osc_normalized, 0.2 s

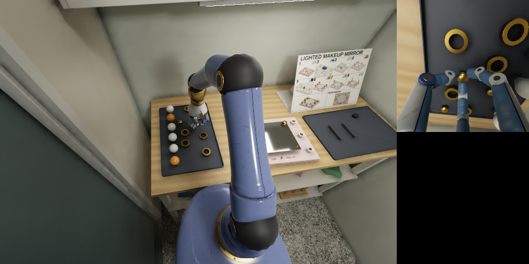R 554 66 47, 0 0 -100, 33 95 0, 16, tips 0 -15 146, 14 8 146, -14 8 146. Base. Camera 13 140 706, 59 -9 -80, -15 -99 0

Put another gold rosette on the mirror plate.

[-0.002, -0.003, -0.001, 0.000, 0.000, 0.000, 0.99, 0.000, 0.000, 0.000, 0.000, 0.000, 0.000, 0.000, 0.000, 0.000, 0.000, 0.000, 0.000]
